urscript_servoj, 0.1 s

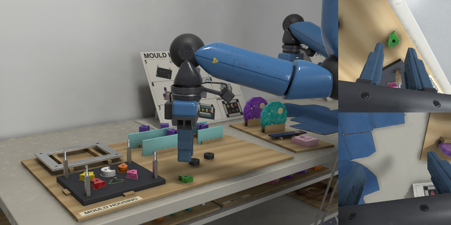R joints 8 11 103 0 -114 -8, 485 -272 141, 0 0 -100, 0 100 0, 94. L joints 44 -11 116 0 -105 -2, 284 417 77, 0 0 -100, -67 74 0, 33. Torso joints 793. Base. Camera -318 960 345, 76 -62 -21, -63 -77 1
servoj([0.1373, 0.1891, 1.8061, -0.0002, -1.9954, -0.1373]) # right
rq_move(0) # right
servoj([0.7760, -0.1836, 2.0159, -0.0034, -1.8302, -0.0430]) # left
rq_move(165) # left
set_torso([0.793])
set_base([0.000, 0.000, 0.0000])

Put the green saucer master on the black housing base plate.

servoj([0.7755, -0.1837, 2.0120, -0.0034, -1.8261, -0.1036]) # left
set_base([0.000, 0.000, -0.0003])
